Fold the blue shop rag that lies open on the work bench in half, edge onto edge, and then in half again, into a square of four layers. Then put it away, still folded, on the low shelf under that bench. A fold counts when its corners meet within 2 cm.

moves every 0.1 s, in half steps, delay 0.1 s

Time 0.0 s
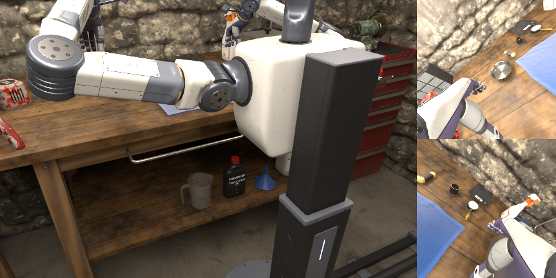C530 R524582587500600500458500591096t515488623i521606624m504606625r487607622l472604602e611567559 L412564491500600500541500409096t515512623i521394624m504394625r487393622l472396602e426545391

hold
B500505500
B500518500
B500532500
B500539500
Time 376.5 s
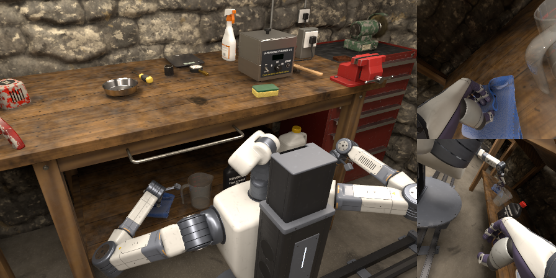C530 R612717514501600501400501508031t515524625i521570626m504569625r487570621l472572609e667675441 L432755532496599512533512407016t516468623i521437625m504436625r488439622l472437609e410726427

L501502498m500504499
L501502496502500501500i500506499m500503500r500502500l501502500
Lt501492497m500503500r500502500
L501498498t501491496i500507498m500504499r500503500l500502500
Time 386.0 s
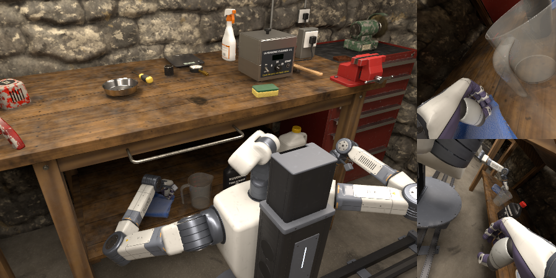C530 R612717514501600501400501509031t515524625i521570626m504569625r487570621l472572609e667675441 L445758546503599510470510405000t516456621i520441624m504444623r488444622l472442610e414729441

L500500500502500499500t501491497m500502500l501501500
Li500509497r500502500
Lt501490496m500503500l500502500
Li500510497
Lt501490496i499510497r500501500
Lr500501500l500501500
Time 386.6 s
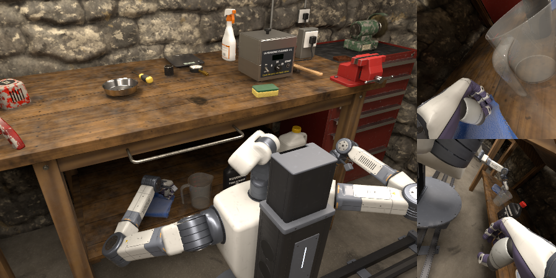C530 R612717514501600501400501508031t515524625i521570626m504569625r487570621l472572609e667675441 L445758546503599511470511405000t516456621i521442625m504445624r488446622l472444610e414729441

L500500500502500499500r500501500
L499496498507500496500t501495498i500507498m500500499r500499500l500499500
L499492498513500494500t500506501i500500499m500494500r500493500l500494500
L501490502506500498500t499514503i500494500m500490501r500489500l500490500
L502494506494500502500t499515503r500492500
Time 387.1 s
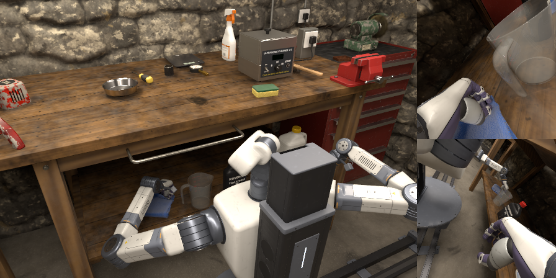C530 R612717514501600501400501508031t515524625i521570626m504569625r487570621l472572609e667675441 L445757546506599515471516406000t516457622i521442625m504444624r488445622l472443610e414729438

L503496510490500503500t500515502i500491501m500492501r500491500l500491500
L503498510491500505500t500507501
L503500510t500503500i500497500r500496500
L502502508494500502500
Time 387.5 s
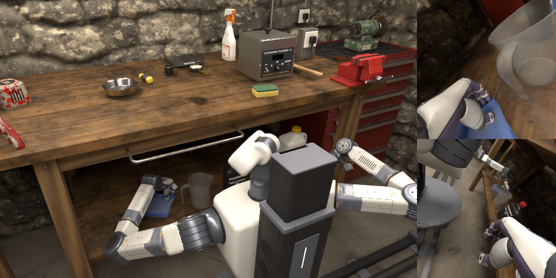C530 R612717514501600501400501509031t515524625i521570626m504569625r487570621l472572609e667675441 L445757547504599511470511405025t515473624i521433625m504434625r488433622l472432610e414728442

L502506508492500502500
L502506508492500502500
L503510505492500502500
L501510502490500503500
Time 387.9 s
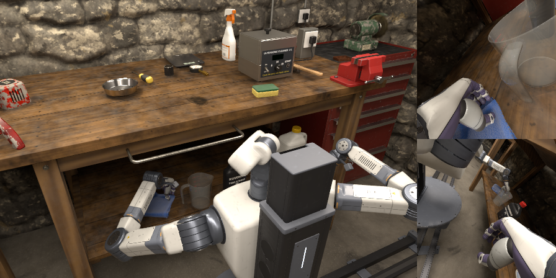C530 R612717514501600501400501508031t515524625i521570626m504569625r487570621l472572609e667675441 L445758549502600506470506405026t515474624i521433625m504433625r488432622l472431610e415728446

L501508502490500503500
L501504502494500502500
hold
L500502500
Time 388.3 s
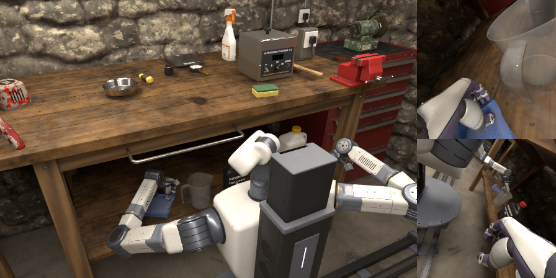C530 R612717514501600501400501508031t515524625i521570626m504569625r487570621l472572609e667675441 L446759549501600500470500405026t515474624i521433625m504433625r488432622l472431610e416727449

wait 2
L499502498499500502500t500495499i500502500r500506500l500505500
L499504496t501488497i500505499m500503499
L498502494t502481495i500509498m500505499
L498502494t502482495i500509498
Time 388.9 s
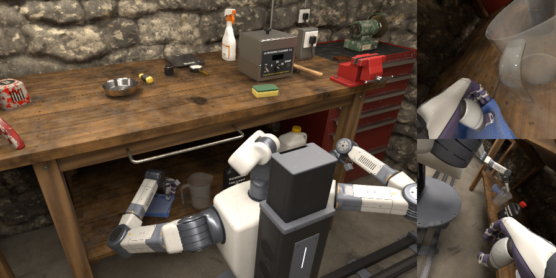C530 R612717514501600501400501508031t515524625i521570626m504569625r487570621l472572609e667675441 L446759549500600499470499405021t515470624i521435625m504433625r488436622l472434610e416727449

L498500494m500504499r500501500l501501500
L498500494t501492497i499505498m500503499r500502500l500503500
L498500494498500501500i499506498m500504499r500503500
L499502496r500503500l500503500
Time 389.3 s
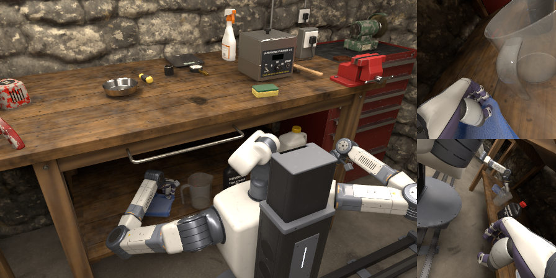C530 R612717514501600501400501509031t515524625i521570626m504569625r487570621l472572609e667675441 L445759547500600499470499405003t516457621i521440624m504438624r488438622l472437610e415727448

L498502494t501493498
L498500494502500499500i500507499
L498500494t501492497i500507498m501502500r500501500l500501500
L499500496502500499500t501492497i500508498m501503500r500502500l500502500
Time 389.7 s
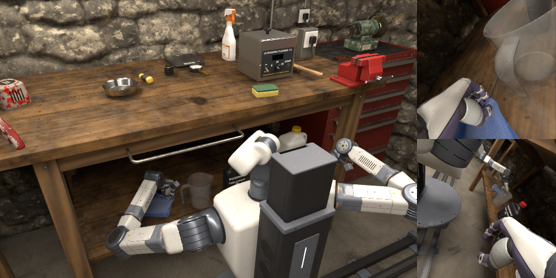C530 R612717514501600501400501509031t515524625i521570626m504569625r487570621l472572609e667675441 L445759546499600499470499405002t516456621i520440624m504440624r488441622l472439610e415727447

L499500496504500499500i500508497
Lt501491496m500503499
L499500498504500499500i500509497m500503499r500501500
hold
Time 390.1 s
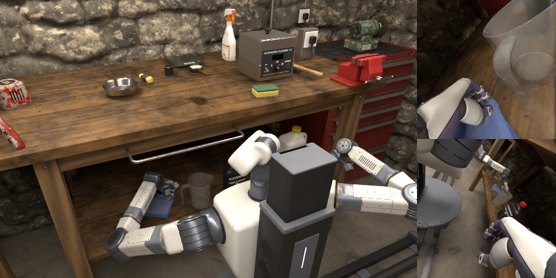C530 R612717514501600501400501508031t515524625i521570626m504569625r487570621l472572609e667675441 L445759546500600501470501405001t516457621i521440625m505441624r488443622l472441610e414728445

L500500500502500499500
Ll500501500
Lr500501500
Lt500490496m500503499
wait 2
L500492500
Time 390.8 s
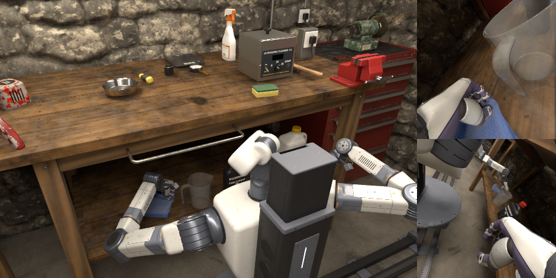C530 R612717514501600501400501508031t515524625i521570626m504569625r487570621l472572609e667675441 L445759546500600503470503405001t516457621i522440625m504441624r488444622l472442610e414728444

L500480500
L499472502i499509497
L497468505496500501500
L498468509
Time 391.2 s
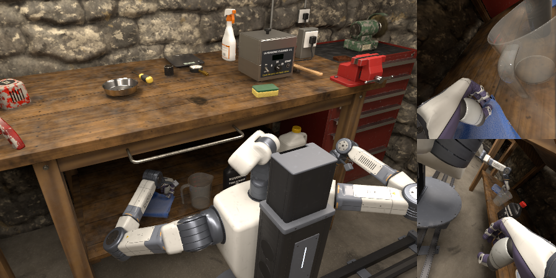C530 R612717514501600501400501508031t515524625i521570626m504569625r487570621l472572609e667675441 L444755546500600503470503405001t516457621i521440625m504442624r488444622l472442610e414727445

L499470513494500502500
L498482515494500502500
L498490515
L498498509498500501500
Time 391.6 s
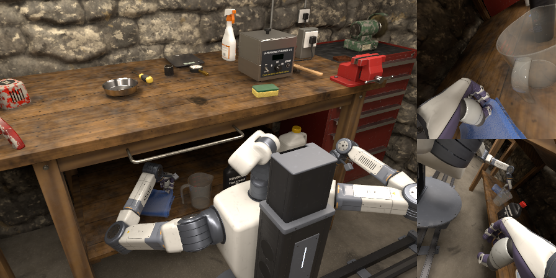C530 R612717514501600501400501508031t515524625i521570626m504569625r487570621l472572609e667675441 L444750548499600499470499405001t516457621i521440625m504442624r488444622l472442610e414724450

hold
L500500500
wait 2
L501514498
L501526498502502499500
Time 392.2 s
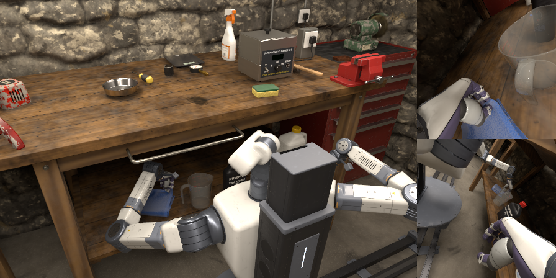C530 R612717514501600501400501508031t515524625i521570626m504569625r487570621l472572609e667675441 L444750549499600498470498405001t516457621i521440625m504442624r488444622l472442610e415723451

L503534495504502499500
L501530496506500498500t501490496
L501522496t500495498i499507498m500502499r500499500l500499500
L501514498504500499500t499504502i500502500m500499501r500496500l500496500
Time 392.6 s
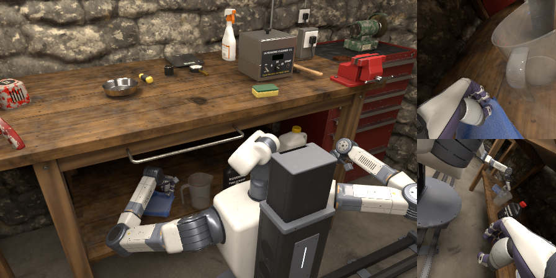C530 R612717514501600501400501508031t515524625i521570626m504569625r487570621l472572609e667675441 L444756548500600501470500405001t516457621i521440625m504442624r488444622l472442610e415726449

L502506499t499510503i500499501m500497501r500494500l500494500
L501502502502500499500t499511503i500498500
L501500504t499510502i500498500
L503500503t500504501
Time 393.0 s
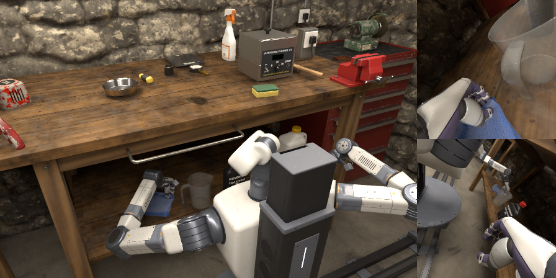C530 R612717514501600501400501509031t515524625i521570626m504569625r487570621l472572609e667675441 L445757548500600503470503405010t515465624i521440625m504439625r488439622l472437610e415727447

L503500503t500501500
L501500504t500499500
hold
hold
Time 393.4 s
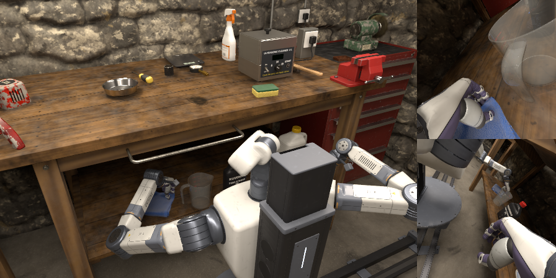C530 R612717514501600501400501509031t515524625i521570626m504569625r487570621l472572609e667675441 L445757549500600503470503405015t515468624i521439625m504439625r488438622l472436610e415727448

hold
L499500496502500499500t500496499i500501500m500501500r500506500l500505500e494494493
L496500493t501488497i500505499m500503499
L495500491506500498500t502482494i499509497m500505498
L497500490509498495500t502483494i499509497m500505498l500502500
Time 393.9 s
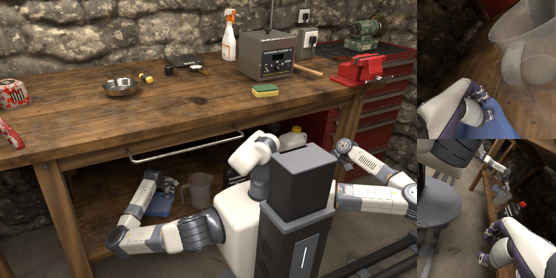C530 R612717514501600501400501508031t515524625i521570626m504569625r487570621l472572609e667675441 L445757548501600503470503405009t515464624i521440625m504440625r487442622l472440610e415727447

L497500490511498495500t502487495r500501500l500502500
L498500494514500496500
Lt502487495i500508497m500503499r500501500
L499500498m500504499l500501500
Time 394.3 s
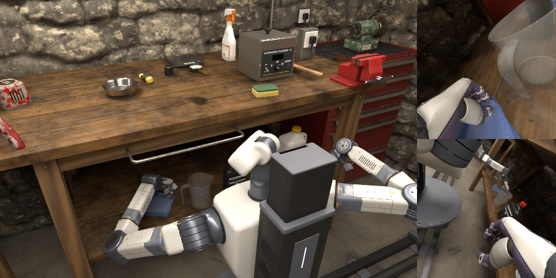C530 R612717514501600501400501508031t515524625i521570626m504569625r487570621l472572609e667675441 L444757547503599511470512405001t515458622i520442624m504442624r488444622l472443610e414728442

L500492500r500501500
L499486498i500509497
L499480498r500501500l500501500
L499478498
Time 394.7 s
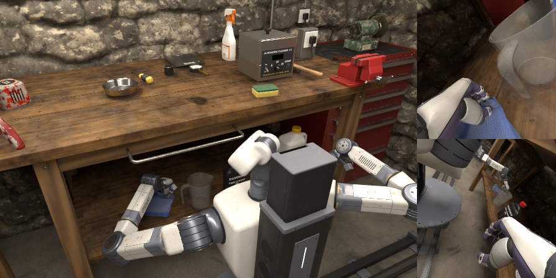C530 R612717514501600501400501509031t515524625i521570626m504569625r487570621l472572609e667675441 L444756547503599512470513405001t515458622i521442625m504443625r488445622l472443610e413728441

L499478498t501487494m500504498
L499484498i499509497
Lr500501500
L500496500
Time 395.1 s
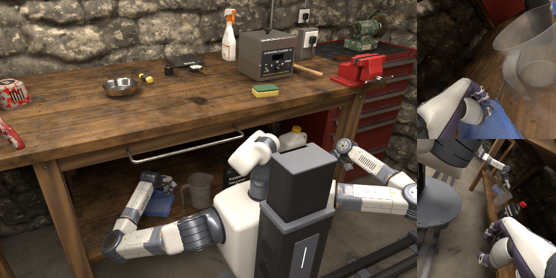C530 R612717514501600501400501509031t515524625i521570626m504569625r487570621l472572609e667675441 L444752546503599512470513405001t516458622i521442625m504443624r488446622l472444610e413726441

hold
hold
hold
L498506501511500495500
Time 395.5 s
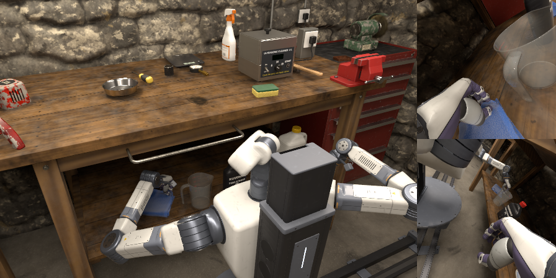C530 R612717514501600501400501508031t515524625i521570626m504569625r487570621l472572609e667675441 L444751546503599512470513405001t515458622i521442625m504443624r488447622l472444610e412726441

L498512499524500489500
L496518493528500490500
L495518491527500491500t502487495
L497518490517500495500
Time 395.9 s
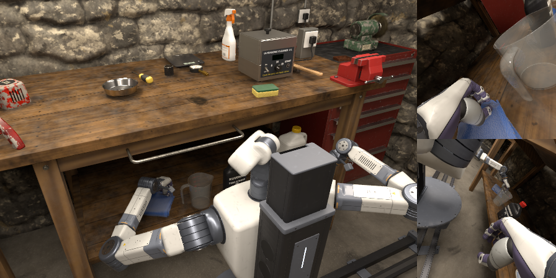C530 R612717514501600501400501508031t515524625i521570626m504569625r487570621l472572609e667675441 L444753547508596525471527408000t515458622i521442625m504443624r488447622l472444610e413729434

L498518492506500498500
L499514496488500503500
L499512498473500507500t502487495i500510497
L501508502466500511500
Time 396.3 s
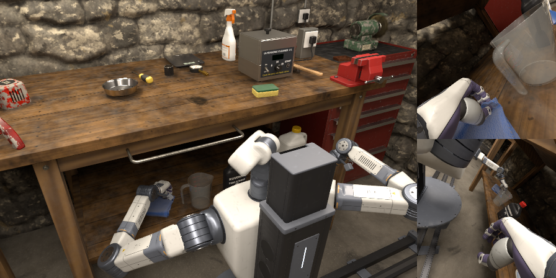C530 R612717514501600501400501509031t515524625i521570626m504569625r487570621l472572609e667675441 L443757545510595529472531409000t515458622i521442625m504443624r488447622l472444610e413731430

L501506504466500511500
L502502506475500509500t501491497i499507498m500503500r500499500l500499500
L504500507485500504500t500502500i499500499m500498500r500494500l500494500
L503502510488500503500t499509502i500496500m500495501r500493499
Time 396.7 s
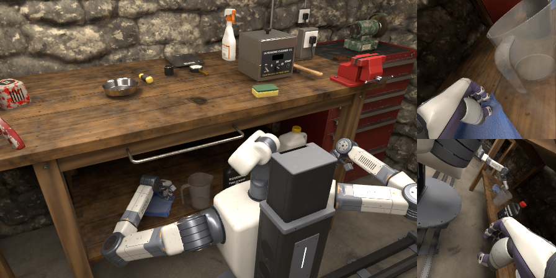C530 R612717514501600501400501509031t515524625i521570626m504569625r487570621l472572609e667675441 L443758545503600508470509405001t516458623i521443625m504443624r488447622l472444610e413728441

L503502512488500503500t499511501i500494500m500494500r500492500l500492500
L502502508t500511502m500495501r500494500
Lt500508500m500498500
L501500502t500506500
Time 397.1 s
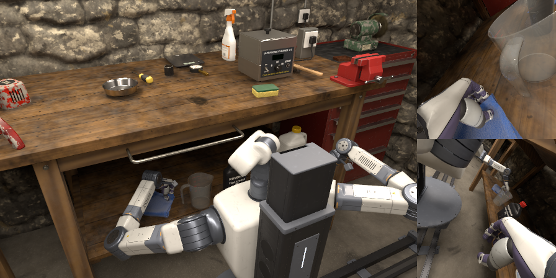C530 R612717514501600501400501508031t515524625i521570626m504569625r487570621l472572609e667675441 L444758547501600501470501405016t515468624i521437625m504437625r488438622l472436610e414727446

Lt500504500
L500500500
Lt500496500i500501500r500505500l501505500
Lt501489498i500504499m500502499
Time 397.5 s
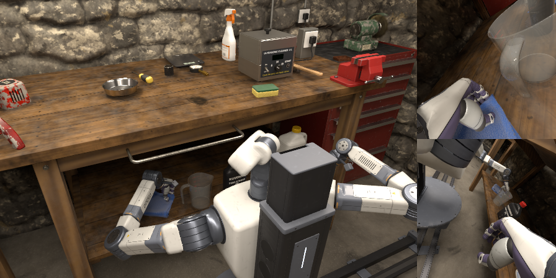C530 R612717514501600501400501508031t515524625i521570626m504569625r487570621l472572609e667675441 L444758547501600501470501405022t515473624i521436625m504437625r488436622l472435610e414727446

Lt501483496i500507498m500503499
Lm500504499r500502500
Lt501493498r500502500
Lt500498500l500502500
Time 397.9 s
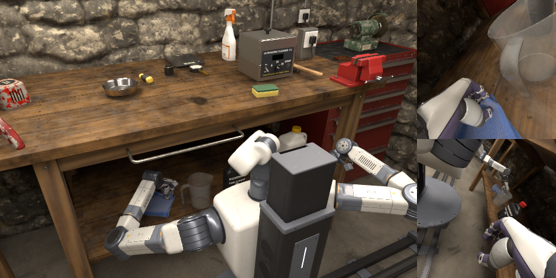C530 R612717514501600501400501508031t515524625i521570626m504569625r487570621l472572609e667675441 L444758547501600501470501405005t516461622i521441624m504440624r487442622l473440610e414727446

Lt500501500i500501500r500502500
Lt500502501m500500501
hold
L501500502499500502500t500502501i500500501
L502500506t500504501i500498501m500498500r500496500l499497500
L502500508499500502500t499510501i500492501m500492500r500489500l500490500
L502500508t499512501i500490500m500490500r500491500
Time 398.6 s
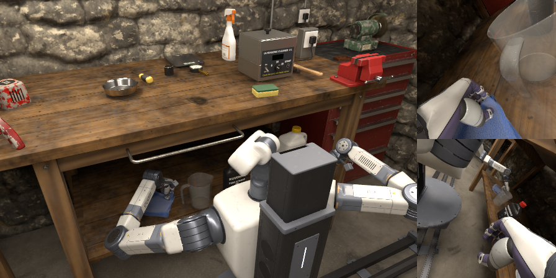C530 R612717514501600501400501509031t515524625i521570626m504569625r487570621l472572609e667675441 L444758547500600500470500405009t516464623i521440625m504440625r487443622l473441610e415727447

L504500507t499511501r500491500l501492500
L504500507t500512500i500493500m500493500r500491500l500491500
L502500508t500512500i500493500m500493500r500491500l500490500
L502500508t501512499i500493500m500493500r500492500l500491499
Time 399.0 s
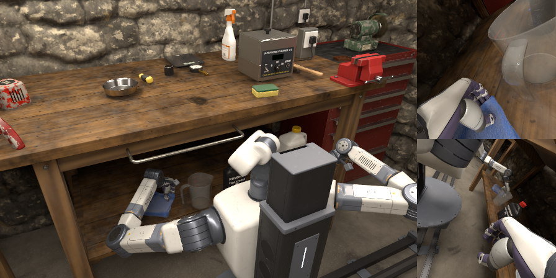C530 R612717514501600501400501509031t515524625i521570626m504569625r487570621l472572609e667675441 L445758549499600500470500405032t515477624i521430625m504430625r487430622l473429610e415727449

L502500508t500511499i500494500m500494500r500493500l500493499
L502500508i500496500
L502500506t500502500
L501500504t500497501
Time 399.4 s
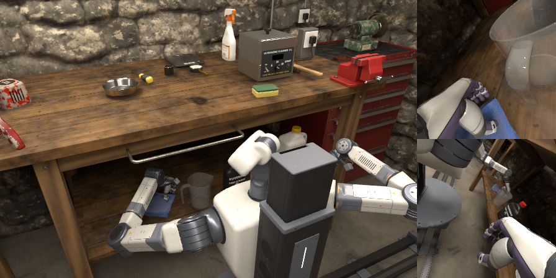C530 R612717514501600501400501508031t515524625i521570626m504569625r487570621l472572609e667675441 L445758550499600500470500405053t515490623i521422625m504422625r487421622l473419609e416727450

Lt500495501
hold
hold
Lt500498500
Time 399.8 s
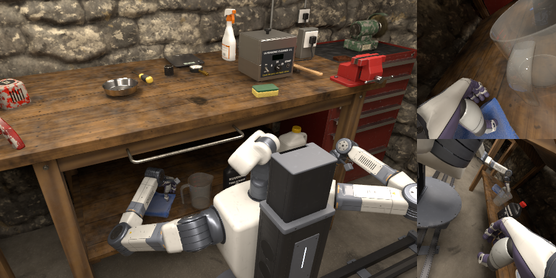C530 R612717514501600501400501508031t515524625i521570626m504569625r487570621l472572609e667675441 L445758551499600500470500405050t515486624i521421625m504421625r487420622l473419609e416727451

hold
L500494500t500499500i500499500m500499500l500499500
L498476501500496500500
L494456502500490500500t500501500
L486456504500480500500
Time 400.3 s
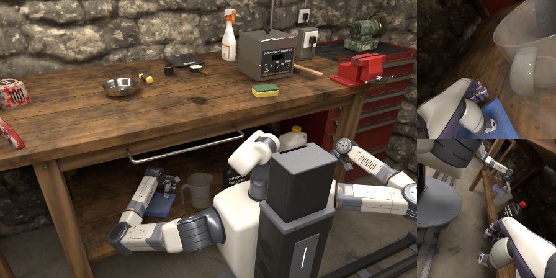C530 R612717514501600501400501508031t515524625i521570626m504569625r487570621l472572609e667675441 L445755551499600500472500404050t515485624i521420625m504420625r487420622l473418609e416726451

L478466504500470500500
L474476505500464500500
L472482505498464501500
L472488505498464499500
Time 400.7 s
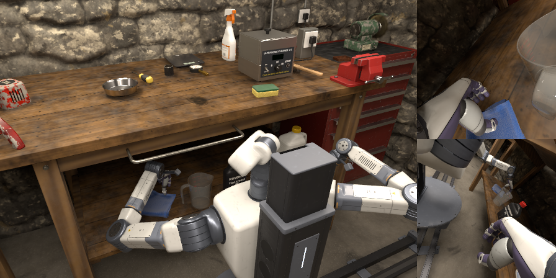C530 R612717514501600501400501508031t515524625i521570626m504569625r487570621l472572609e667675441 L440748552500600500494500400051t515486624i521420625m504420625r487420622l473418609e415724452

L470492504500464500500
L468494504500464500500
L466494505498464501500
L464496505498464499500
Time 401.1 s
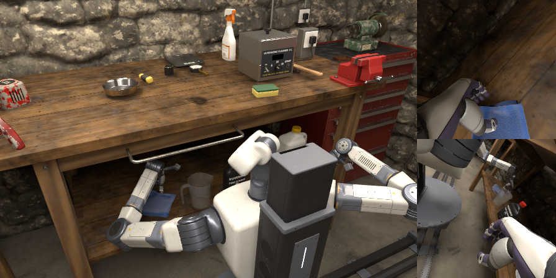C530 R612717514501600501400501508031t515524625i521570626m504569625r487570621l472572609e667675441 L434746553500600499520499402051t515486624i521420625m504420625r487420622l473418609e415723453

L464496505498466501500
L462498504498466501500
L464498503498464501500
L464500503500464500500e501492512
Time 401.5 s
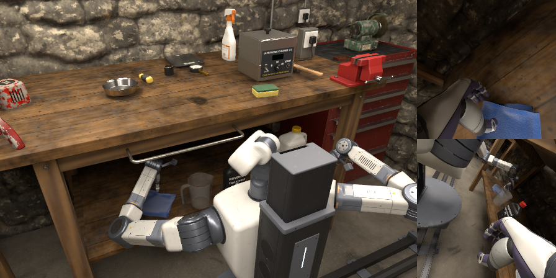C530 R612717514501600501400501508031t515524625i521570626m504569625r487570621l472572609e667675441 L426746554501600498544498410051t515486624i521420625m504420625r487420622l473418609e416722455

L464500505500466500500
L466498505499470498500
L474498505498474499500
L480500503498480501500
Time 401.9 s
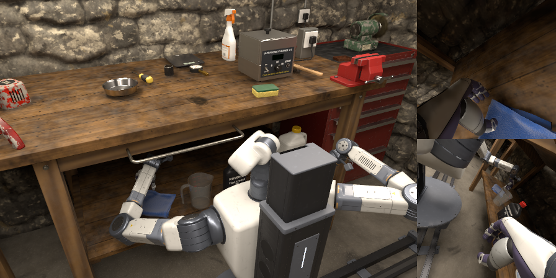C530 R612717514501600501400501509031t515524625i521570626m504569625r487570621l472572609e667675441 L419745555503600498563497423051t515486624i521420625m504420625r487420622l473418609e417721458

L486500502500486500500
hold
hold
hold
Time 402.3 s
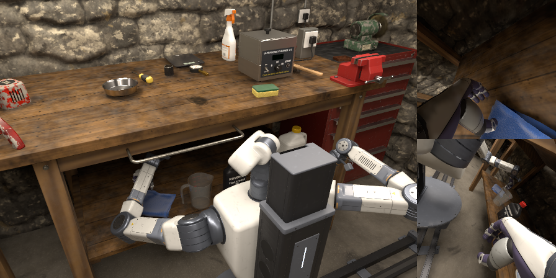C530 R612717514501600501400501509031t515524625i521570626m504569625r487570621l472572609e667675441 L417745555503600498570496429051t515486624i521420625m504420625r487420622l473418609e417721460

L506500500500510500500t500493500i500507500m500507500r500507500l500506500
L512500499498520501500t500497500i500501500m501500500r500505500
L516500498498530501500t500491499i500504500m500502500r500505500l500506500
L520500499500536500500t500496500i500505500m500505500r500506500l500506500
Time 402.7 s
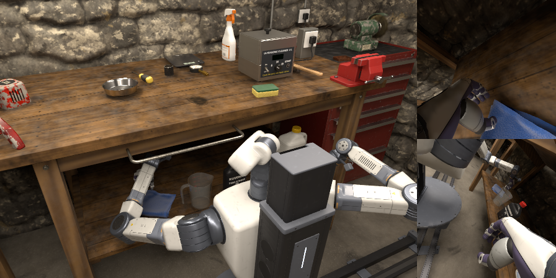C530 R612717514501600501400501508031t515524625i521570626m504569625r487570621l472572609e667675441 L418745555503600497563496422044t515482624i521423625m504423625r487425622l473423609e417721459

L520500499499538498500t500496500i500505500m500505500r500505500
L522500496498538499500t500497500i500505500m500505500
L522500496498538501500t500499500i500501500m500500501
L524498498500538500500t500492498i500505499m500502499
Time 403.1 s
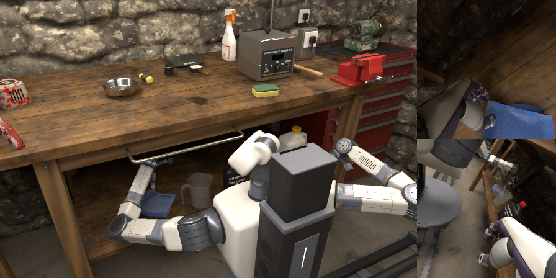C530 R612717514501600501400501508031t515524625i521570626m504569625r487570621l472572609e667675441 L423745554502600495540495408033t515477624i521429625m504428625r487430622l473428609e416721456

L522500498500538500500t500499500i500502500m500503500
L522500498498538501500t500495499i500504499m500502499
L522500496498538501500t500502501i500499500m500501500
L524500498498540501500t500496500i500502500
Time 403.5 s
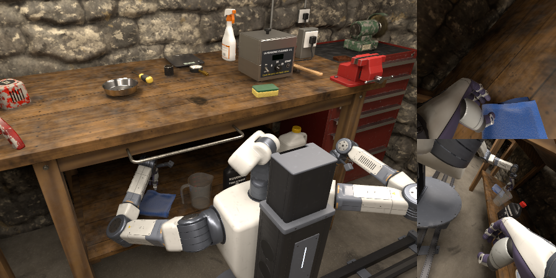C530 R612717514501600501400501509031t515524625i521570626m504569625r487570621l472572609e667675441 L428745554500600494513494401026t515473623i521433625m504430625r487430622l473428609e415720455

L524500496498538501500t500503501i500498501m500499501
L526500497498538501500m500501501
L526500495501538502500m500501500
L526502495501540502500t500501500m500501500
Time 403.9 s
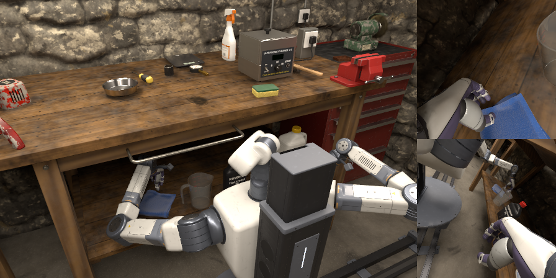C530 R612717514501600501400501509031t515524625i521570626m504569625r487570621l472572609e667675441 L433745553497600493485493401029t515475624i521431626m504430626r487430622l473428609e415720456

L526502495499538502500e500492506
L526502495499538504500
L528502495499538504500
L529504492501540504500
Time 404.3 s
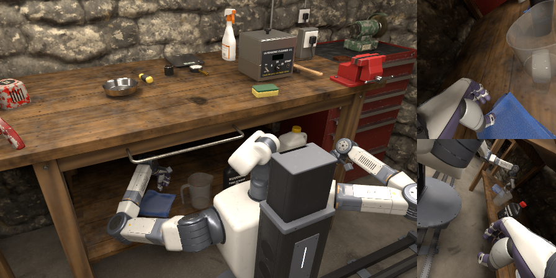C530 R612717514501600501400501508031t515524625i521570626m504569625r487570621l472572609e667675441 L438746552493600495458492410029t515475624i521431626m504431625r487430622l473428609e415719457

L529504492501540504500
L529504492502538506500
L529506492502538506500
L529508492501538504500
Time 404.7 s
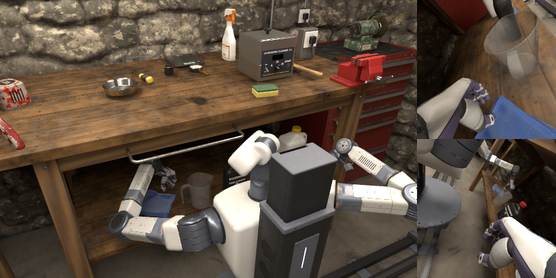C530 R612717514501600501400501508031t515524625i521570626m504569625r487570621l472572609e667675441 L444746551488599498435490425029t515475624i521431626m504431625r487430622l473428609e416719459

L525512493503538503500
L526514495502538501500
L524518496501534502500
L518520497501528502500
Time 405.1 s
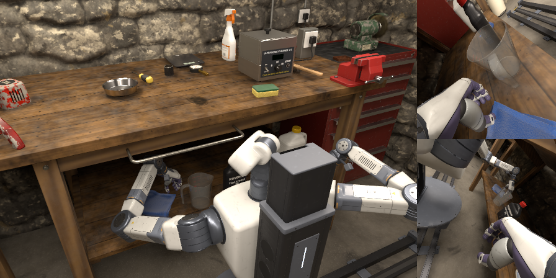C530 R612717514501600501400501508031t515524625i521570626m504569625r487570621l472572609e667675441 L449749549486599503417490446029t515475624i521431626m504431625r487430622l473428609e418720461

L514518496500522500500
L510514497500516500500
hold
hold
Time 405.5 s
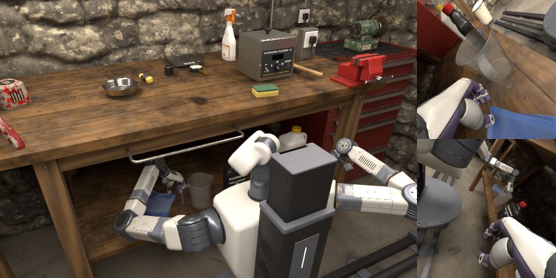C530 R612717514501600501400501508031t515524625i521570626m504569625r487570621l472572609e667675441 L452752549486599506410489458029t515475624i521431626m504431625r487430622l473428609e419721462

hold
L498516501495500505500
L499530502493500512500i500501500r500501500l500501500
L501532502494500510500t500495499i500503499m500502499
L500526500497500505500t500496500i500504500m500504500r500504500l500504500
